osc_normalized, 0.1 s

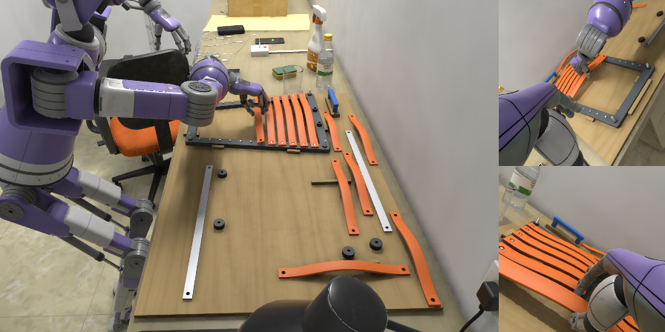R 577 121 833, 24 -4 -97, 96 -14 24, 19, tips 15 29 124, 23 64 125, 6 64 125, -10 37 63. L 304 357 986, 0 0 -100, -82 57 0, 96, tips 15 12 123, 21 -106 124, 4 -106 125, -13 -107 122. Base. Camera 390 -1019 1479, 10 79 -61, 99 -15 -3

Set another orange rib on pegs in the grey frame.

[0.000, 0.000, -0.009, 0.000, 0.000, 0.000, 0.90, 0.000, 0.000, 0.000, 0.000, 0.000, 0.000, 0.000, 0.000, 0.000, 0.000, 0.000, 0.000, 0.000, 0.000, 0.000, 0.000, 0.000, 0.000, -1.00, 0.000, 0.000, 0.000, 0.000, 0.000, 0.000, 0.000, 0.000, 0.000, 0.000, 0.000, 0.000, 0.000, 0.000, 0.000]
